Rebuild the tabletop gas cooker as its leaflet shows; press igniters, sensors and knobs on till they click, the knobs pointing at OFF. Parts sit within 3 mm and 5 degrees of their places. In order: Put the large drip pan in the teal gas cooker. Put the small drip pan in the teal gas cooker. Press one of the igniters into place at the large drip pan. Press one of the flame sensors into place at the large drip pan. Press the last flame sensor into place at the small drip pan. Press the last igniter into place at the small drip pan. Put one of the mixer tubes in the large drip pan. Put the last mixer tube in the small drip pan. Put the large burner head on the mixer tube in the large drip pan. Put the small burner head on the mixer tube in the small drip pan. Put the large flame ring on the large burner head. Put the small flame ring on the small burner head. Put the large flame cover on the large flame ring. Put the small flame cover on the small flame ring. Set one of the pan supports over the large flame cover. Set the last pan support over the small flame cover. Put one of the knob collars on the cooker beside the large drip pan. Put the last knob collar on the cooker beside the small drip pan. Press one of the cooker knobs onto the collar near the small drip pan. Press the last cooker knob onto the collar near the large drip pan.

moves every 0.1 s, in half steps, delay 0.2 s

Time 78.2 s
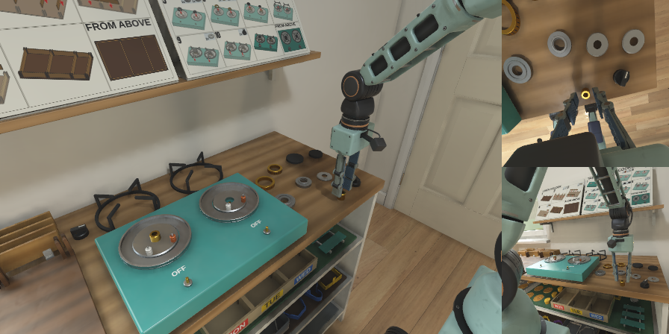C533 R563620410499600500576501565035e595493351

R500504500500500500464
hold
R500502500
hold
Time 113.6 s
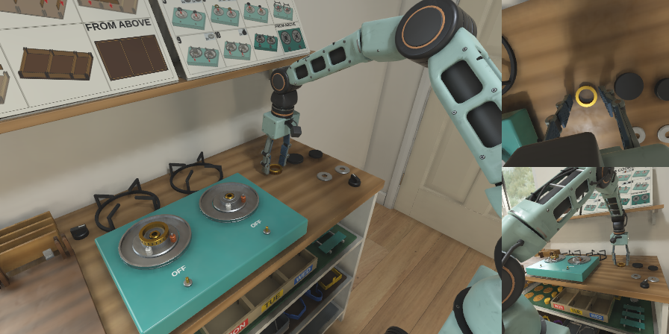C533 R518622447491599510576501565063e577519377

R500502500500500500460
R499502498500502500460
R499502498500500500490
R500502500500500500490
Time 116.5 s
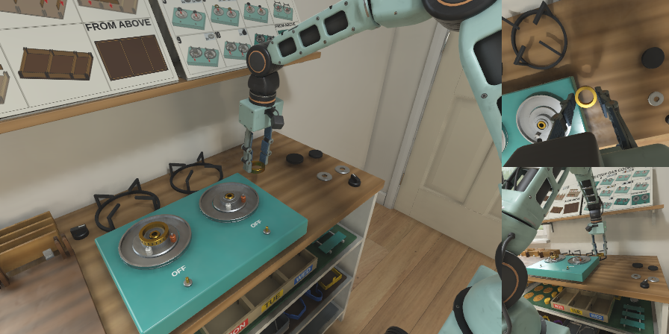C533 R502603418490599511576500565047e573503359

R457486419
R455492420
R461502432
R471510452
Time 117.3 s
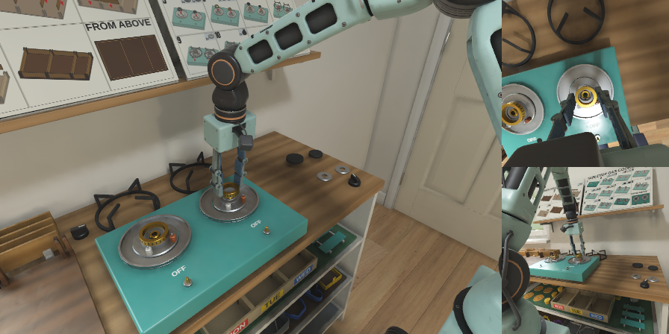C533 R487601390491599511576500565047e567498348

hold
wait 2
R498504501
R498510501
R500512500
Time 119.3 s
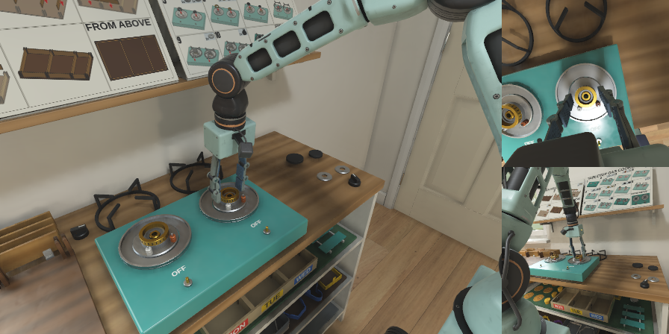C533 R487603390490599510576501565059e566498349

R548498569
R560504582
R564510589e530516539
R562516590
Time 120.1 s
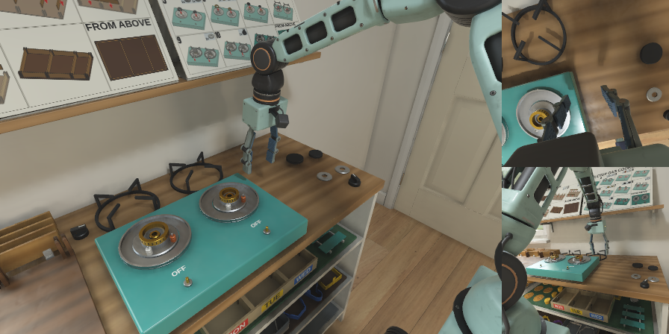C533 R507603420490599510576501565073e576502359

R564528589
R564530589
R560530589
R557528587
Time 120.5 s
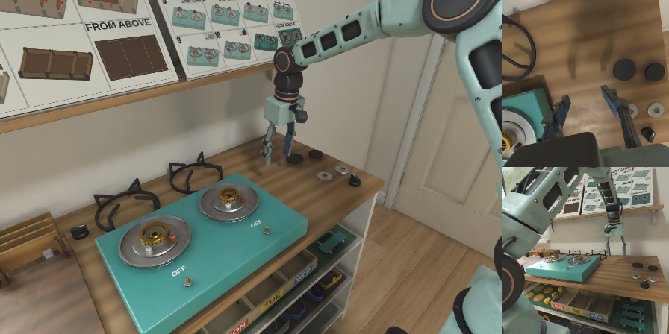C533 R523609442490599510576501565073e581512372

R548526571
R539524553
R521520529
R509514510
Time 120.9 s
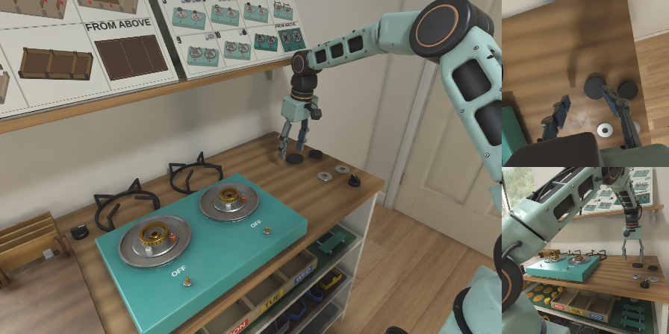C533 R534615458490599510576501565073e584520379

R501508502
hold
hold
hold
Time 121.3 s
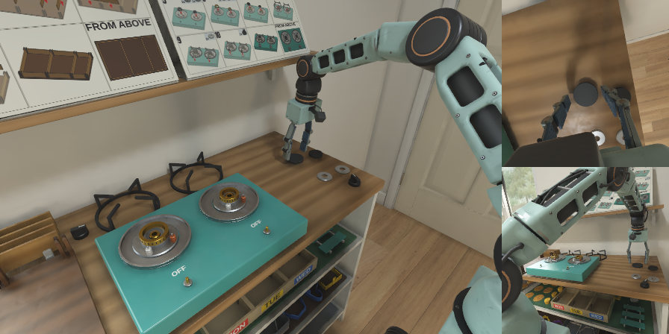C533 R537618462490599510576501565073e584523381

hold
R500508500
R500514500
R500516500e506506507
R500512500e506506505
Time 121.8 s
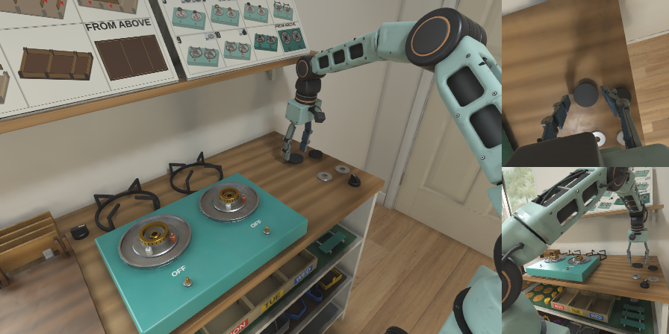C533 R537619462490599511576500565073e584523381

Re502504501
R499504498500500500460
R500502500500500500460
R502502499500500500460
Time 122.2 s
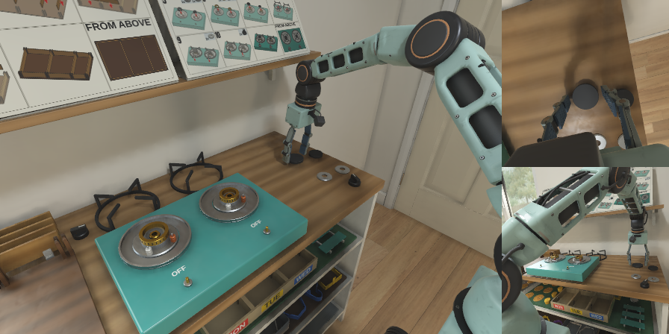C533 R537621462490599511576500565073e585525382

R500502500500500500460
R500502500500500500490
R500502500500500500490
R500502500500500500490
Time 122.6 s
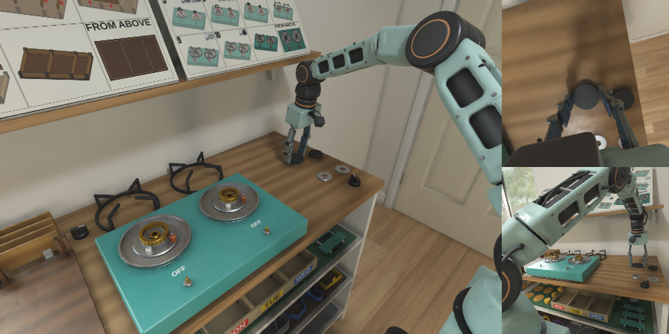C533 R537622462490599511576500565059e585525382

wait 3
R500482500
R498462499
R488444489
R481442479
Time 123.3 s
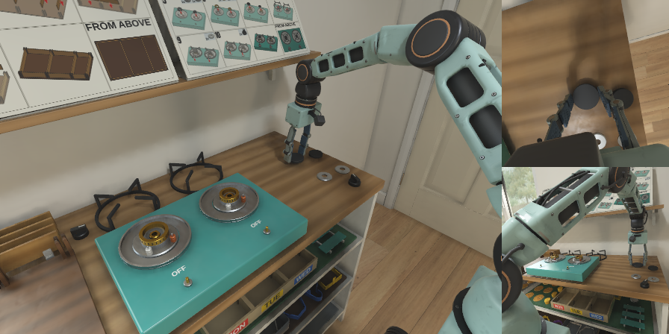C533 R537618462490599511576501565059e585523381

R487462483
hold
hold
hold
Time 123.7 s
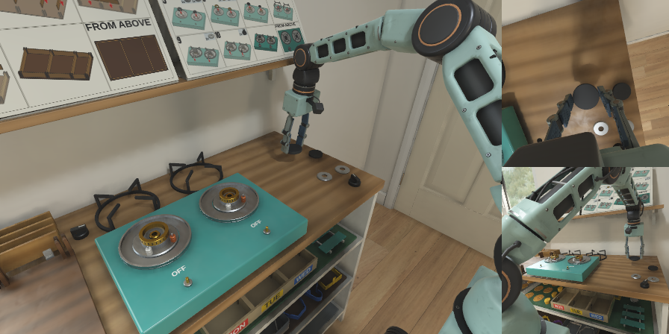C533 R534610459490599511576500565059e584519378

hold
R490492488
R479488473
R460482451
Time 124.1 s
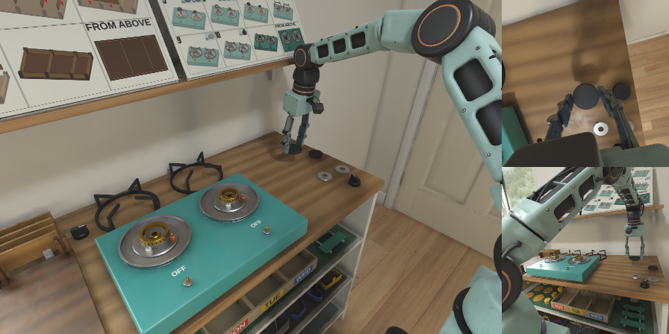C533 R534610459490599511576500565059e584519378

R444480433
R432478420
R429478415
R429480415e477472465
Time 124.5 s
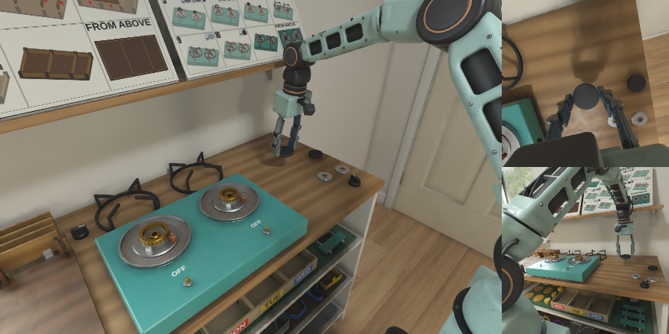C533 R524607447490599511576500565059e582513373

R426478414
R427478417
R427478417
R427482415
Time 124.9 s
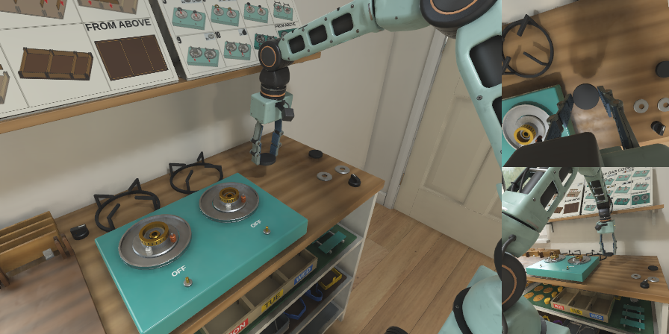C533 R508602428490599511576500565059e576506364

R424482414
R426484414
R429486415
R431490414498500501500
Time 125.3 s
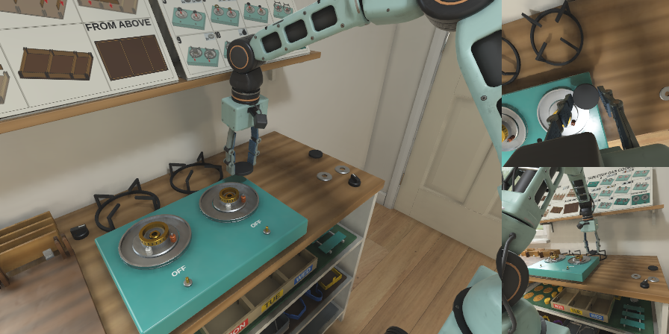C533 R492599410491599511576500565059e569502356

R431492416e467504481
R432494418e466506483
R432498418e461508480
R429500415e456512478
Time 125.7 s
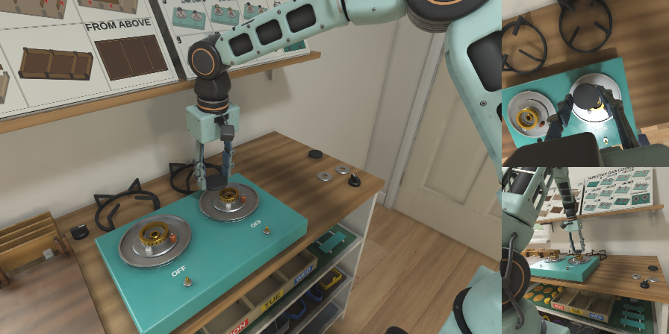C533 R477597391491599511576500565059e561502350

R429502415
R429502417
R433502422
R445504435
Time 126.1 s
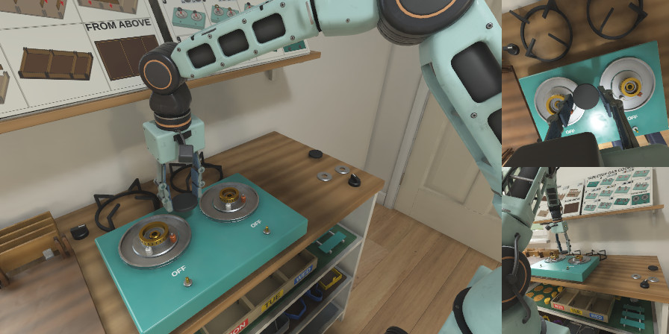C533 R459597370491599510576500565059e548506344

R458504450
R477502471
R492502488
hold
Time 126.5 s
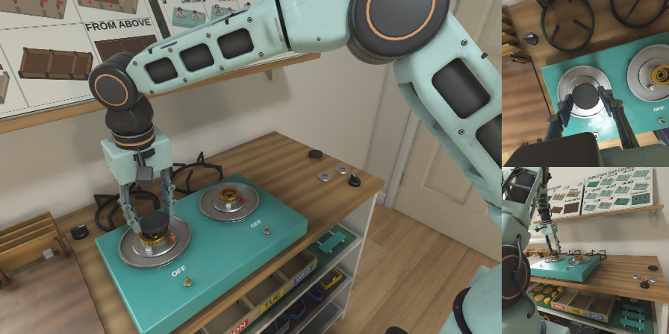C533 R450598359491599510576500565059e541509340

R500498500
hold
hold
hold
R500504500
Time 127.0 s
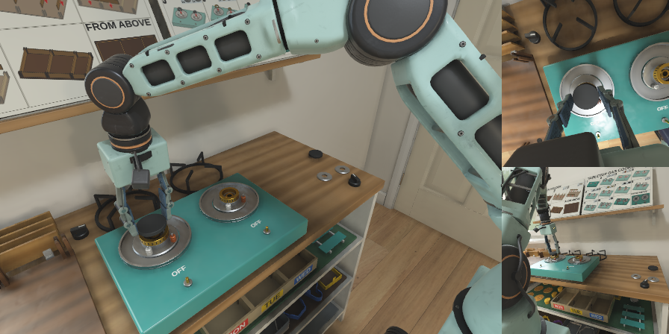C533 R449598358490599510576501565059e541510340

R502510499
R502512499
R500510500
R500510500
R500508500
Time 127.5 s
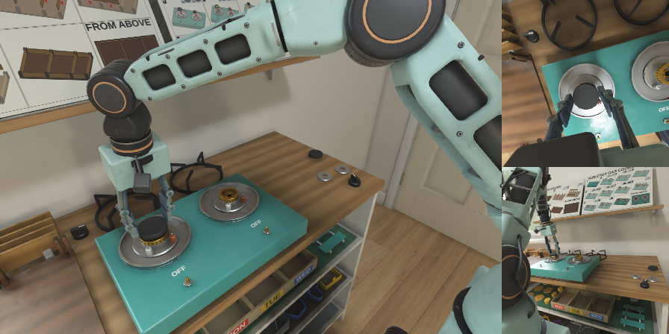C533 R449600358490599510576501565059e541510340

R500504500
hold
hold
R500504500500500500515
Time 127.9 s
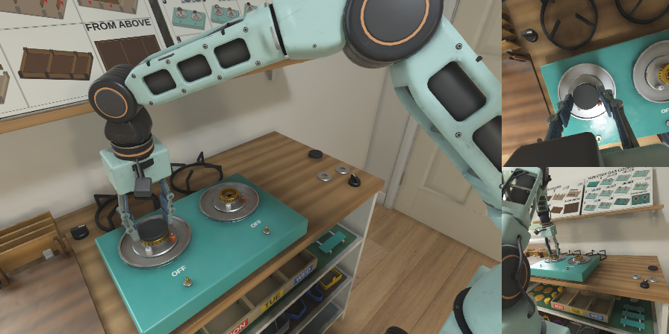C533 R449602358491599510576500565059e540510340

R500504500500500500511
hold
hold
hold
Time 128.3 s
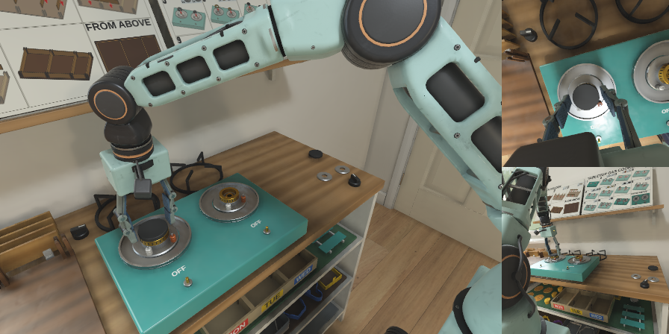C533 R449602358491599510576500565070e540511340

hold
R500490500
R502480501
R510476512
R522480525500500500493
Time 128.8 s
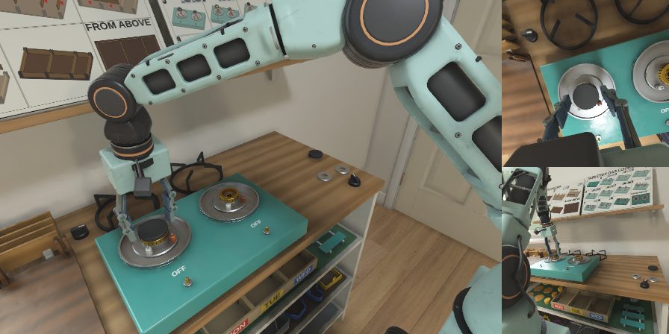C533 R449600358491599510576500565070e540510340

R543484546
R560490561498500499500e548476527
R572494574e553478530
R574498578e552480526
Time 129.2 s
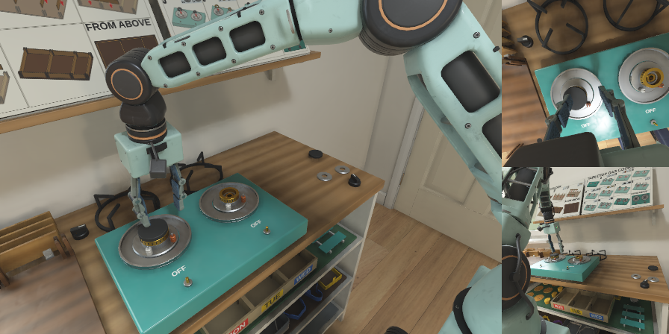C533 R456597365490599510576500565063e545507341

R572502574
R575504576499500498500
R577506577
R575506578
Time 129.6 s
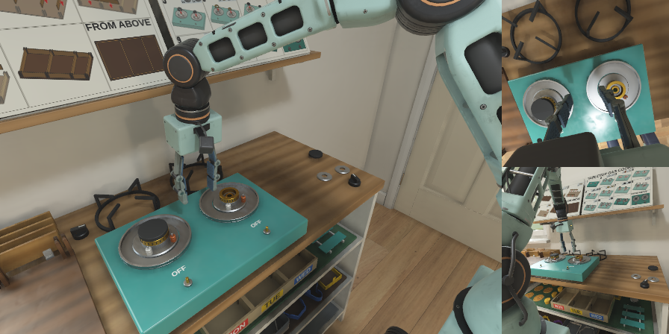C533 R473597382491599509576501565063e557502347

R575508578499500498500
R574508578
R578512579499500498500
R577514577e534508531
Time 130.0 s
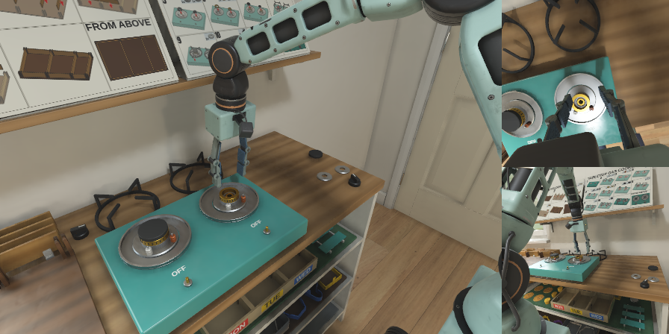C533 R489598400491599509576501565063e566500351

R575518578499502498500
R572520579499502498500
R572522581499500498500
R575524582499500498500
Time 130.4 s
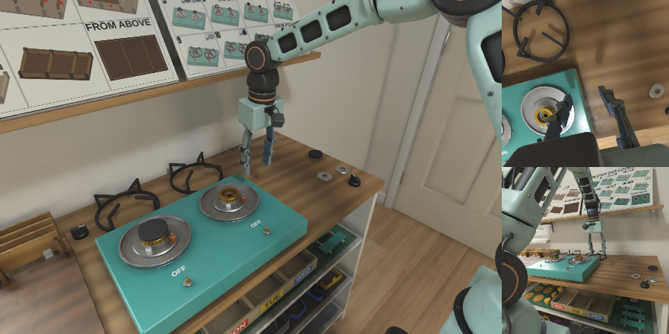C533 R506602417492599508576501565063e574501358

R578524581
R575524578499500498500
R573524576
R572526581
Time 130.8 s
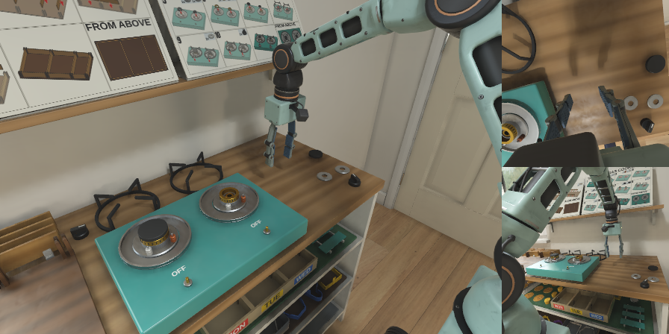C533 R523607435493600507576501565063e579506366

R574524580500500500500e530544545
R575520578499500498500e530546543
R577518577
R572516572
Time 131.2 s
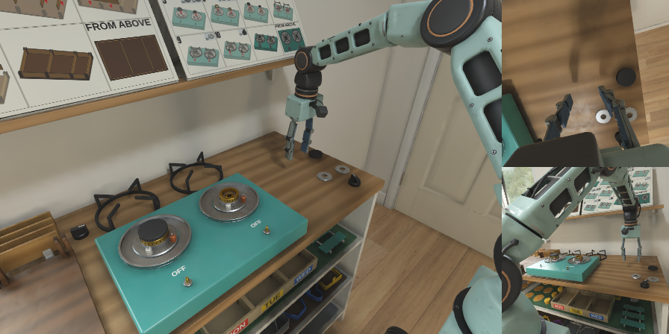C533 R539612452494600506576501565063e585515375

R563518563
R545516547500500500500
R525514528
R510512512
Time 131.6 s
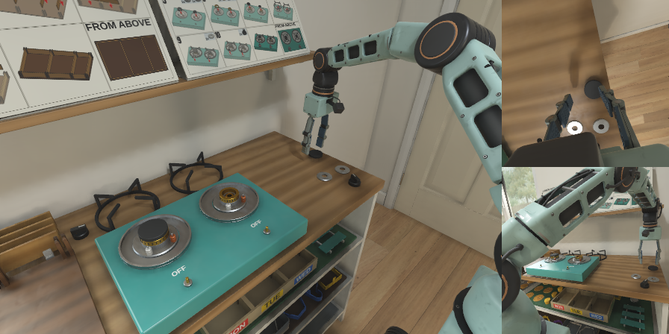C533 R554616468494600505576501565063e590528385

hold
hold
R500500500
hold
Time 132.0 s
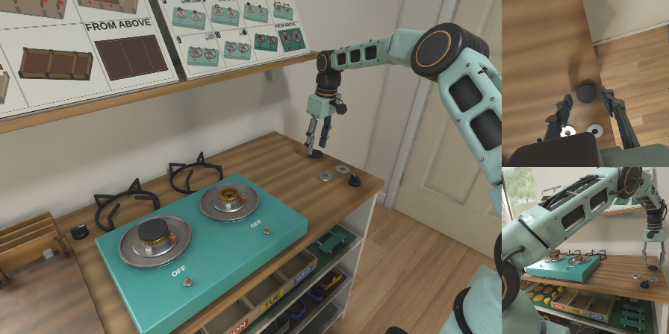C533 R556618469494600505576501565063e590529386

hold
R501508502
R501516502
R500518500499500498500
R500512500
R500506500
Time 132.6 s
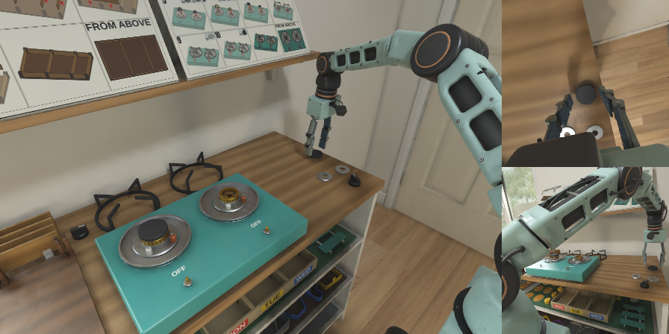C533 R556619470494600505576501565063e590530386

R502504499500500500460
R502502499500500500460
R500502500500500500460
R500502500500500500460
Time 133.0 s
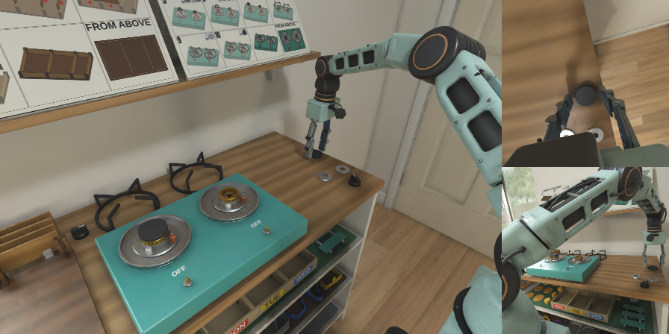C533 R556621470495600505576500565058e590531386

R500502500500500500490
R500502500500500500490
R500502500500500500490
hold
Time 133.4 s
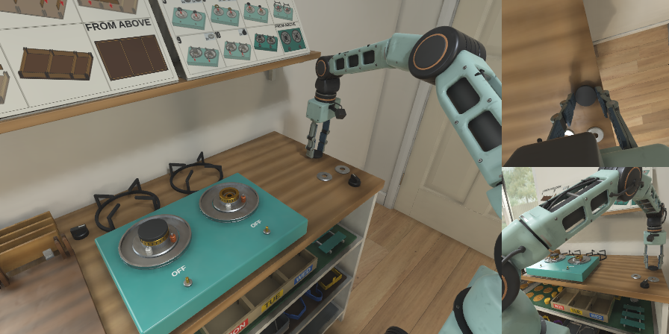C533 R556622470495600505576500565047e590530386

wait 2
R500484500
R499466496
R490446488
R482444480
R485462484
R494488493
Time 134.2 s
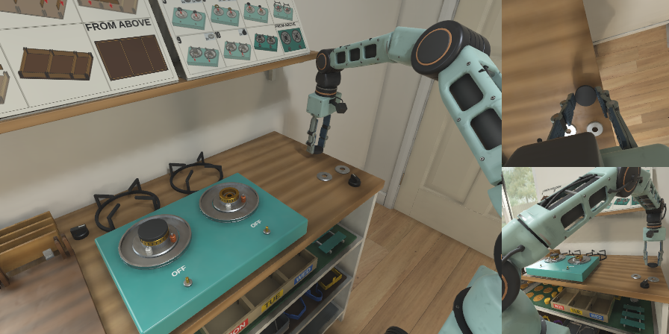C533 R555615468495600505576500565047e590527385

hold
hold
R491496490
R480492477
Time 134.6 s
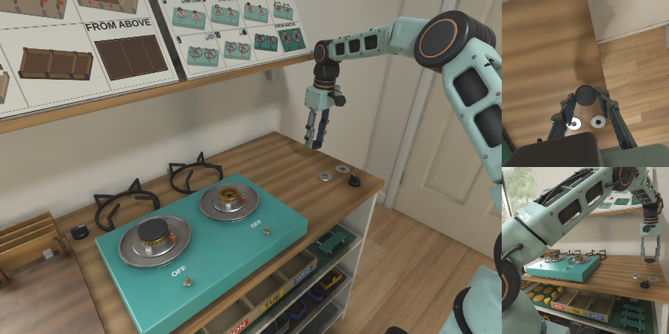C533 R553611466495600505576500565047e589524383

R462486455
R446482437
R436482427e487456464
R431482424
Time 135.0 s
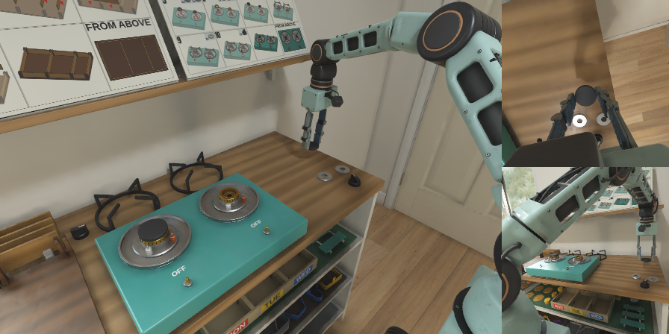C533 R549609461495600505576500565047e588520380

R431482423
R430482419
R434482420
R435480421
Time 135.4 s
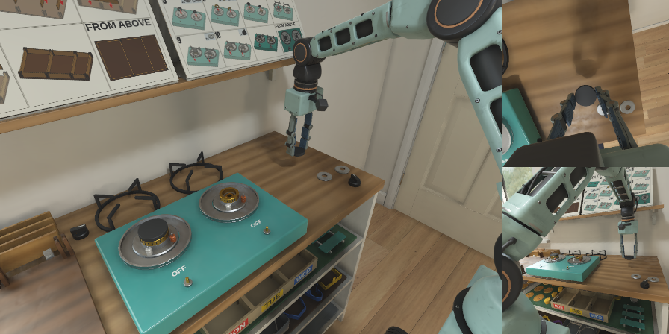C533 R532605442495600506576500565047e583508369

R433482422
R430486421
R433486422
R432482420e479486473
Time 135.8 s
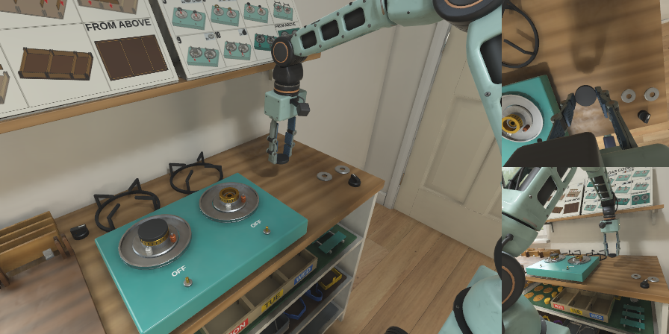C533 R519602427495600506576500565047e579503362

R433484422
R431488424
R431492424
R434496426
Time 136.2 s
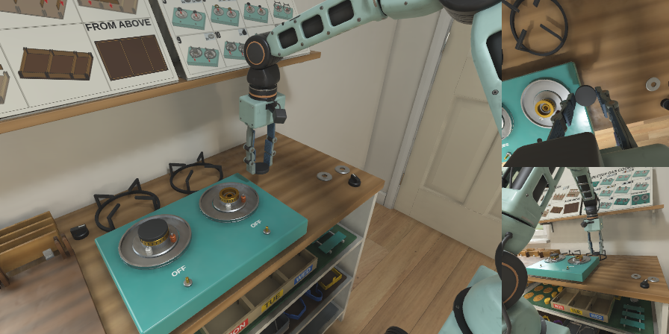C533 R504598409495600506576500565047e573500355

R444500438
R457504454
R475504474
R490504488
